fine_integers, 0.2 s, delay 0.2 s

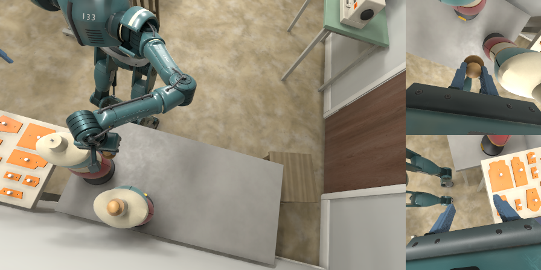R 409 -143 1095, 1 46 -89, 97 22 12, 80. L 475 365 1120, 0 0 -100, 41 -91 0, 28. Base. Camera 548 641 1835, -37 -4 -93, -46 87 15
40901,-14285,109479,-17172,-22229,-5430,7990,47461,36513,111991,-30686,-6624,-54,2833,0,0,0

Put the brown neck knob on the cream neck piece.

45430,-4804,111550,-16039,-20395,-7742,7990,49880,30527,121463,-30797,-6119,-22,1608,-1,13,3
